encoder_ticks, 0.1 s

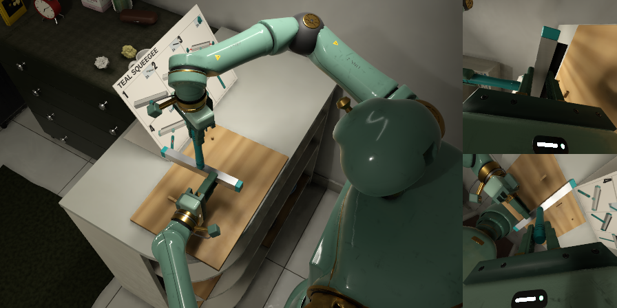R joints 118 18 -96 82 -108 112 -37, 519 -63 287, 0 1 -100, 90 -43 0, 20. L joints 43 25 -51 90 140 -53 20, 473 -46 144, 0 -100 0, 0 0 -100, 25. Torso joints 299. Base. Camera 131 428 1090, 29 -49 -82, -88 -48 -2
3388,2254,956,2983,814,3322,1624,20,2534,2330,1468,3070,3640,1449,2279,25,299,0,0,2048

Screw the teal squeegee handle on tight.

3372,2256,978,2983,788,3338,1943,0,2533,2331,1470,3072,3640,1451,2278,0,299,0,0,2048
